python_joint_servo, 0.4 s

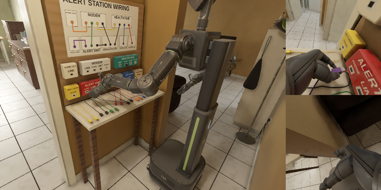R joints -50 42 0 108 97 -33 26, 208 -223 819, -3 94 -33, 70 -21 -68, 81, tips 13 -10 103, 18 89 104, 3 89 105, -11 90 102, -24 88 86. L joints -3 49 -1 87 14 -49 134, 511 543 909, 78 -14 -61, 9 -94 33, 4, tips 13 -28 104, 14 -51 106, 6 -38 53, -8 -36 47, -18 -35 43. Torso joints 831. Base. Camera -367 1015 1386, 58 -68 -44, -74 -67 7
right.servo_j([-0.866, 0.739, -0.007, 1.893, 1.689, -0.582, 0.448])
right.gripper.move(0.081)
right.move_thumb(0.013, -0.010, 0.103)
right.move_index(0.018, 0.089, 0.104)
right.move_middle(0.003, 0.089, 0.105)
right.move_ring(-0.011, 0.090, 0.102)
right.move_little(-0.024, 0.088, 0.086)
left.servo_j([-0.059, 0.855, -0.011, 1.522, 0.247, -0.864, 2.333])
left.gripper.move(0.004)
left.move_thumb(0.013, -0.028, 0.104)
left.move_index(0.014, -0.051, 0.106)
left.move_middle(0.006, -0.038, 0.053)
left.move_ring(-0.008, -0.036, 0.047)
left.move_little(-0.018, -0.035, 0.043)
torso.move(0.831)
base.move(0.000, 0.000, 0.000)

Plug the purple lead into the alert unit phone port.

right.servo_j([-0.866, 0.738, -0.007, 1.893, 1.689, -0.582, 0.447])
left.servo_j([-0.055, 0.852, -0.013, 1.524, 0.242, -0.868, 2.334])
left.gripper.move(0.000)
left.move_thumb(0.014, -0.042, 0.100)
left.move_index(0.016, -0.035, 0.100)
left.move_ring(-0.008, -0.035, 0.047)
left.move_little(-0.018, -0.036, 0.043)
